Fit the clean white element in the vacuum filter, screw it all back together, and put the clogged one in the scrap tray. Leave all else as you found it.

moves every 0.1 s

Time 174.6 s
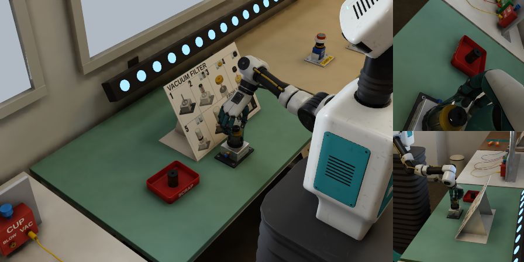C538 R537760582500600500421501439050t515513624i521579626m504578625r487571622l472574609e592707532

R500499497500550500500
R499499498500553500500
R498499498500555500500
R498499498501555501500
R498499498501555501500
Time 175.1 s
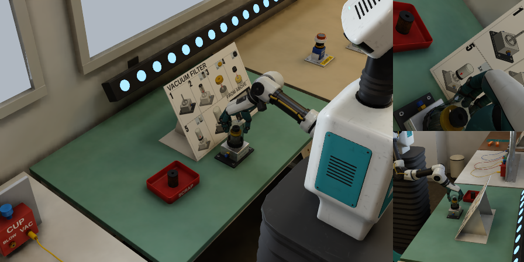C538 R536761582500600500404500528050t513513624i521578626m504578626r487571622l472574609e609721518

R498498498500555500500
R498498499500555500500t504521497m501491498
R498499499501557500500
R499499499501558499500
R499498499500558499500
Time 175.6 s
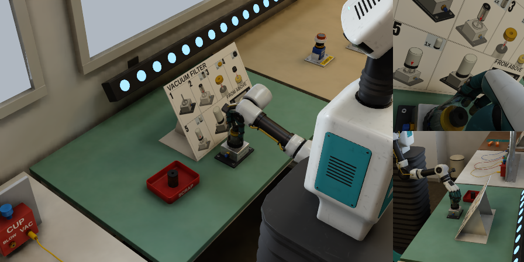C538 R536761582499600499471500596050t513513624i521579626m504579626r487571622l472574609e597727500

R499499499500559499500t505521497
R498499500500561499500
R498498500500562499500
R499498499500562499500
R499498500500559499500
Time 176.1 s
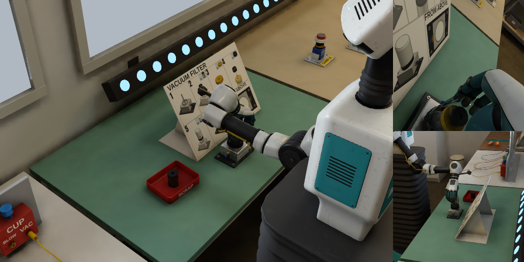C538 R536761582499600500571501571050t514513624i521579626m504579626r487571622l472574609e574718503

R499498499500546499500t502510499i499494499m500495499
R499498499500526499500t499500500i500499500m500499500
R499498498500498500500t500498500i500502500m500502500r500502500l500502500
R499498496500471500500t500495500i500504500m500504500r500505500l500505500
R500498495500451500500t501494500i500505500m500505500r500513500l500513500
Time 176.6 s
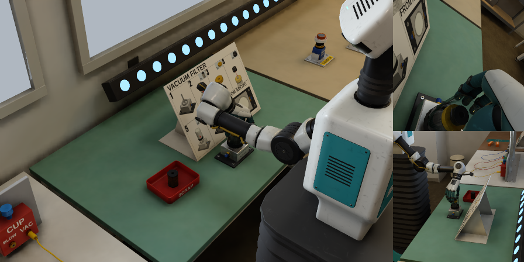C538 R536761582500600500574500567058t513510624i521583626m504583626r487575622l472577610e569714506

R501498496500442500500t501496500i500504500m501505500r500513500
R501498498500439500500t502499500m501503499
R502498499500437500500m500500499r500503499
R502498500500438500500t501501500i500499500
R501498500500441501500
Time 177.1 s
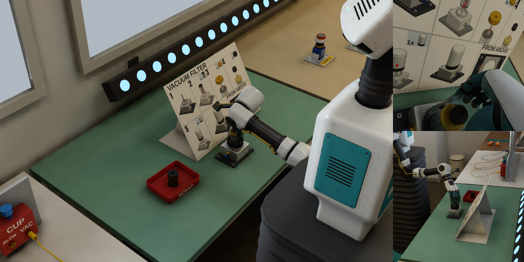C538 R536761582501600499474501597062t515508624i521586626m504586625r487585621l472587609e591727498

R500498500500443501500
R500498500500444501500
R500498499500445501500
R500498500500445501500
R500498500499447500500
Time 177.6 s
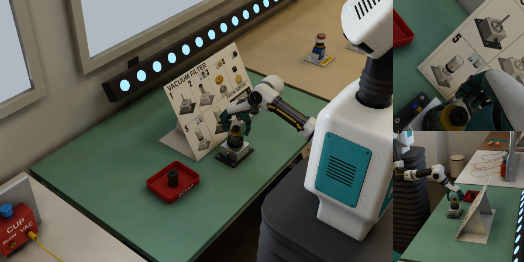C538 R537761582501600501405500532062t515508624i521585626m504585625r487585621l472587609e609724513

R501498501499446500500
R500498500499445500500
R500498500499446500500
R500497500498449500500
R500497500498453500500t500505500i500496500m500496501r500495500l500496500
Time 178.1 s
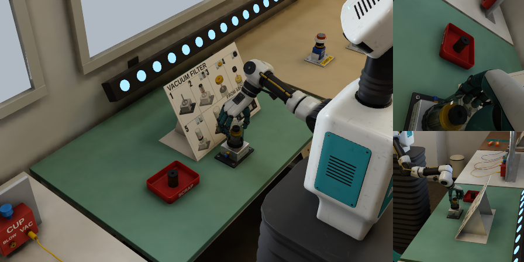C538 R537761582500600501418501442062t515509624i521585626m504585625r487585621l472587609e598711530

R500496499499468500500t500502500i501500500m500499501l500495500
R500496497499485500500t500508500i500497500m500498500
Rt500504500i500496500m500495500r500495500l500496500
Rt500504500r500495500l500496500
R500498499500500500500t501499500i500500499m500495500r500495500l500496500
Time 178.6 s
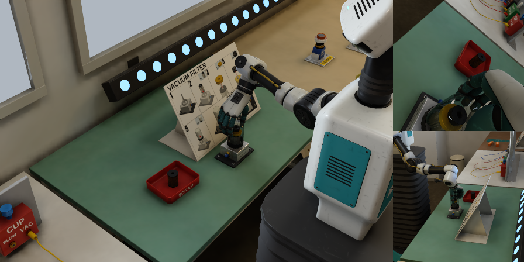C538 R537761582500600500432500426053t514513624i521581626m504580626r487577621l472579609e588704534

Rt501503500i500498500m500499500
Rt501511499i500494499m500498499
Rt501519497i500490499m500496499
R501498498t501521497i500489499m500495499
R501498498500508500500t501522496i500488499m500494499r500499500l500498500
R501498498500526499500i500487499m501493499r500498500
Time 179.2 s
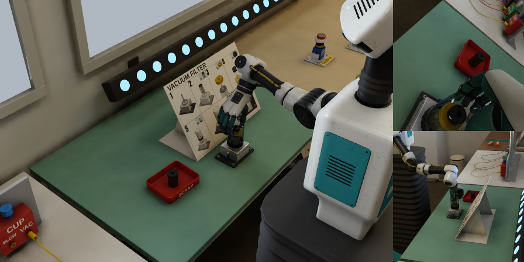C538 R537761583500600500430500429050t514515624i521581625m504579625r487575621l472577609e589705534

R501498497501541500500
R501498497501550500500
R500498497500552500500
R499498497500554500500t505520497
R499498497501555500500
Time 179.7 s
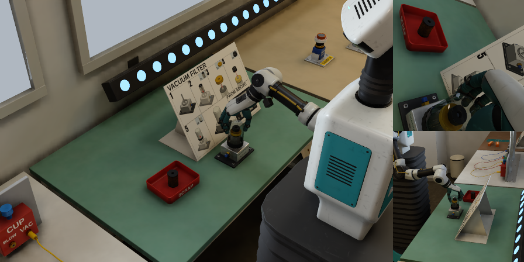C538 R537761582501600499400501505049t512515624i522580626m504579625r487573621l472576609e609719521

R499498497501555500500
R499498497501555500500
R499498497501555500500t506521496i498488498
R498498497500555500500
R498499497500557499500
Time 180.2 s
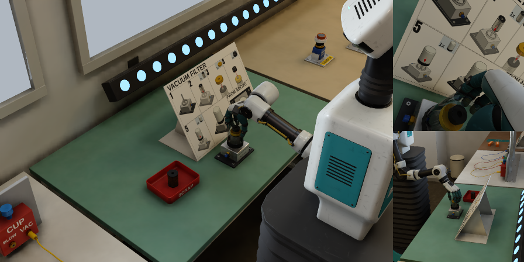C538 R537761582499600499449500586049t513516624i521581625m504579626r487573621l472576609e601727502

R497498498500559499500
R497498498500561499500
R497498499500562499500
R497498499500563499500
R497498499500561499500
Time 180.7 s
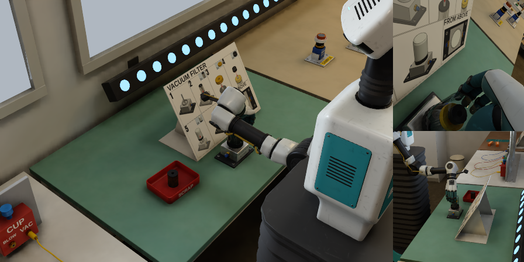C538 R537761582499600500552501585049t514516624i521581625m504579626r487573621l472576609e577721500

R497498499500556499500t504516498i500489499m500494499
R498497500500538499500t502506500i500496500m500498500
Rt500499500i500501500m500501500r500501500l500501500
R499498499499486500500t500497500i500503500m500503500r500503500l500503500
R499498499499460500500t501495500i500505500m500505500r500506500l500506500
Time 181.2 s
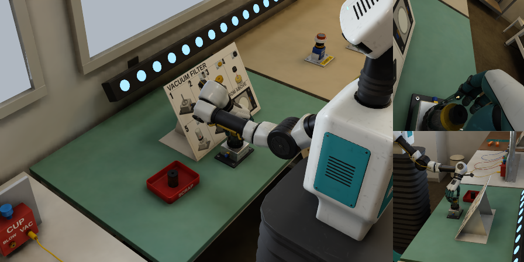C538 R536761582500600500585500552054t513514624i521583625m503582626r487574621l472577609e568712508

R500498497500444500500t501493500i500505500m501505500r500511500l501508500
R501498497500439500500t501495500i500503500
R502498498501437500500t501498500i500498500m501500500l500504500
R501498500501437500500l500503500
R501498500501439500500
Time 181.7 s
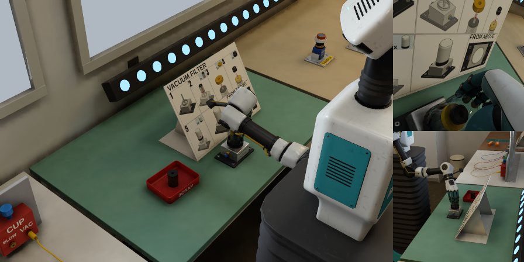C538 R536761582500600499496501600062t515508624i521586625m504586626r487585621l472586609e589726497

R501498500500441500500
R501498499500444500500
R500498499500444501500
R500499500499445501500
R500498500499446501500
